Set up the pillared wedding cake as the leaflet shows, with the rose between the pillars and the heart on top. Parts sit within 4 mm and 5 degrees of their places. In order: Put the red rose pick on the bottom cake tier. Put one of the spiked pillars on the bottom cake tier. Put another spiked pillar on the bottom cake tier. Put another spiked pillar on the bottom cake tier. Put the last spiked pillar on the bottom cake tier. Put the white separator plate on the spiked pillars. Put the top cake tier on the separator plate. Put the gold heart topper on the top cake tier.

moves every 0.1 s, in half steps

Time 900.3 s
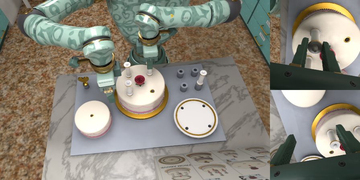C558 R470643340501600499487501599080e412604382 L503655375502600502506502400041e571614402

hold
hold
L502486501e497496501
L504466500e499480502
L526454497e519468502
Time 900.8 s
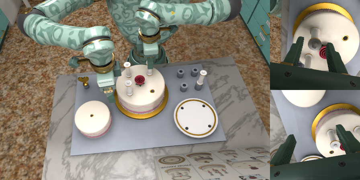C558 R470643340501600499487501599080e412603382 L504651375502600502506502400044e571613402

L561454493e548470505
L588470491
L600490490
L602508490
L601516492
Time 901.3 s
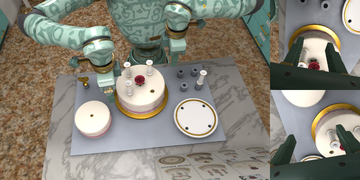C558 R470643340501600499487501599080e412603382 L527647372502600502506502400044e590610405

L603522493e580532527
L603528493e576538531
L599530491e568538534
L588526493
L568526497
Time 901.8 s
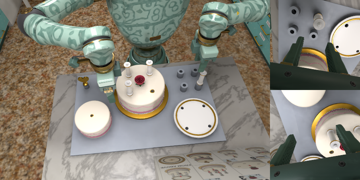C558 R471643340501600499487501599080e412603382 L552654370502600502506502400044e608619413

L546524497
L525518499
L509508500
L502500501
hold
hold
